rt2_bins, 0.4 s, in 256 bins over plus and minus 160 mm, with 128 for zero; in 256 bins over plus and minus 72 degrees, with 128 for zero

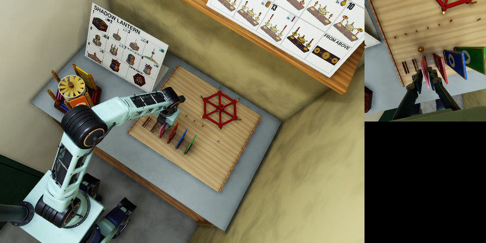R 532 -106 144, -1 0 -100, 0 -100 0, 19. Base. Camera 156 -275 1321, 34 9 -93, 53 -84 12

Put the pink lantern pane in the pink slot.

0 128 128 128 128 128 128 255 128 128 128
